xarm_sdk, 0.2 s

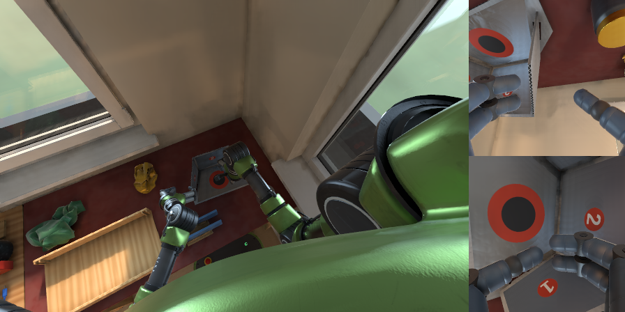R 451 -121 107, 50 21 -84, 84 12 53, 6, tips 0 -12 129, 12 11 130, -12 11 130. L 419 75 148, 57 -30 -76, 47 88 0, 53, tips 0 36 135, 12 -34 134, -12 -33 134. Base. Camera 89 -23 967, 43 -18 -89, -38 -92 0
right.set_servo_cartesian([450.6, -121.1, 106.6, 147.8, -6.6, 102.3])
right.set_gripper_position(43)
right.move_thumb(0.0, -12.2, 129.3)
right.move_index(11.5, 11.0, 130.3)
right.move_middle(-11.5, 11.4, 130.5)
left.set_servo_cartesian([419.4, 75.5, 147.8, -180.0, 40.4, 152.2])
left.set_gripper_position(354)
left.move_thumb(0.0, 36.1, 135.3)
left.move_index(11.5, -33.5, 134.4)
left.move_middle(-11.5, -33.4, 134.5)
base.move(0.0, 0.0, 0.0)

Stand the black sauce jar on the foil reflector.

right.set_servo_cartesian([432.3, -159.8, 158.1, 147.2, -4.9, 102.4])
right.set_gripper_position(157)
right.move_thumb(0.0, -23.2, 129.3)
right.move_index(11.5, 22.0, 130.3)
right.move_middle(-11.5, 22.5, 130.5)
left.set_servo_cartesian([434.3, 128.1, 156.5, -180.2, 32.7, 150.1])
left.set_gripper_position(486)
left.move_thumb(0.0, 44.0, 144.3)
left.move_index(11.5, -45.0, 146.4)
left.move_middle(-11.5, -44.9, 146.4)
base.move(0.0, -0.1, 0.0)
